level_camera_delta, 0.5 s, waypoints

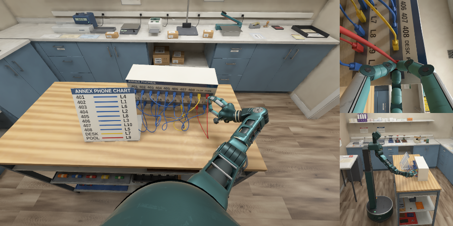R 220 507 526, -59 -1 81, 44 -84 32, 7, tips 0 -9 153, 8 5 151, -15 8 153. Base. Head 0 50. Camera 661, 0 76 65, 100 0 0

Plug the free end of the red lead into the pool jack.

R500501504499501500496t500511495i482490488m500500500 B500500500
